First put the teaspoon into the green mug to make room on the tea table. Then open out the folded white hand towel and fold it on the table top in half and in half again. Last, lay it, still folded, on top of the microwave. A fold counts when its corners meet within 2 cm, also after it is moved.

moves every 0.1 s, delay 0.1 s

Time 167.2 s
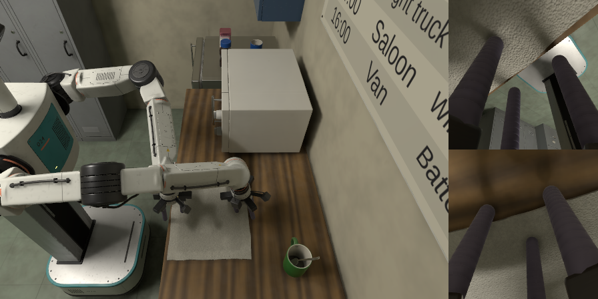C549 R524743383522598500550489414061e425645347 L451744382493600500452497413063e426654472

R496504500500500500490 L502503501500500500490
R496503500500500500490 L502503502500500500490
R496503500500500500490 L502503502500500500490
R496503500500500500490 L502503501500500501490
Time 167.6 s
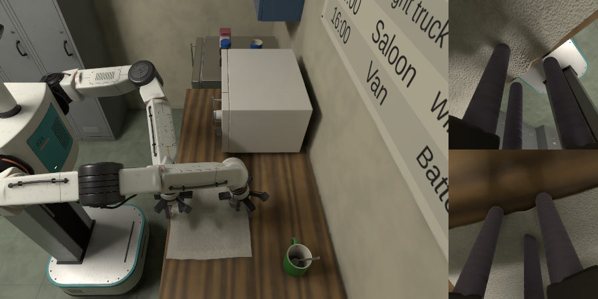C549 R523744383522597500550489414041e425644346 L452745382494600500452497413044e426654472

R496503500499500500490 L502503501500500501490
R496503500499500500490 L501503501500500501490
R495504501500500500490 L502503501500500500490
R495503500500500500490 L502503501501500500490
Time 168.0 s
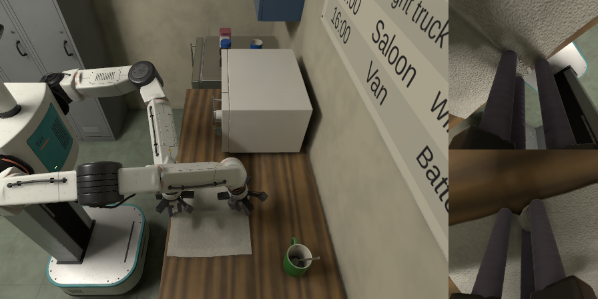C549 R522744383523597500550488414022e424643346 L453745382494600499452496413025e426655472

R496503500500500501490 L502503501501500501490
R497504500500500501492 L501503501500500501491
R497504500500500500493 L501503501500500500491
R498502500500500500495 L500502502500500500493
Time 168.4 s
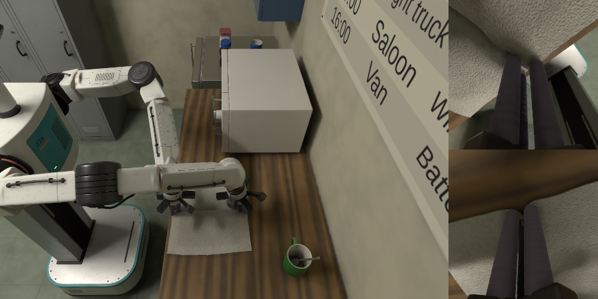C549 R521744383523597500550488414009e424642345 L454745381493600500452496413013e426655471

R499494500500500501495 L499494502500500500493
R501485500500500501495 L498486502500500500494e499494503
R501480501 L497481501500500500495e499493501
R500480501 L496481501500500500495e499493500
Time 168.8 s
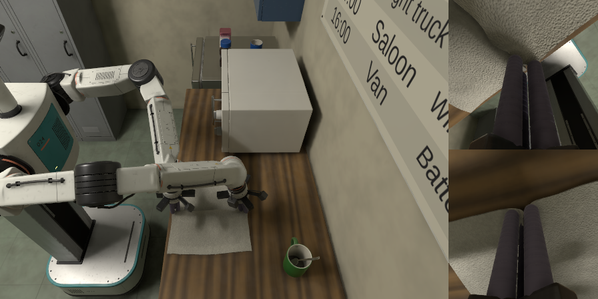C549 R522740383522598500550489414009e423640345 L454740382493600500452496413009e426652472

R499487501 L496488501500500500495e500498499
R499495500
hold
hold
